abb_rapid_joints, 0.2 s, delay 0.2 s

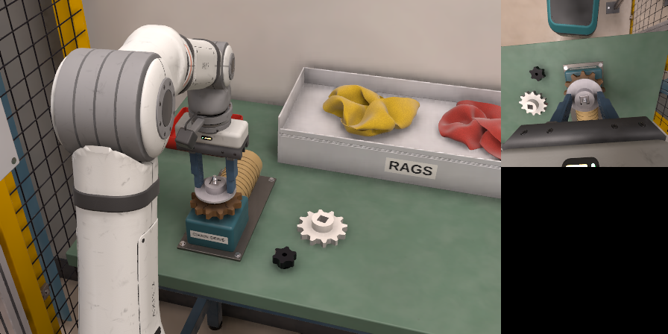R joints -16 13 104 0 63 7, 514 133 974, 0 0 -100, -16 99 0, 48. Torso joints 379. Camera -199 -291 1612, 72 36 -59, 44 -90 -2
MoveAbsJ [-16.3,12.8,104.0,0.1,63.2,7.2], vmax, fine, tool0;
g_MoveTo 47.8;
Set_torso [378.9];

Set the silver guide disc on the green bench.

g_MoveTo 25.0;
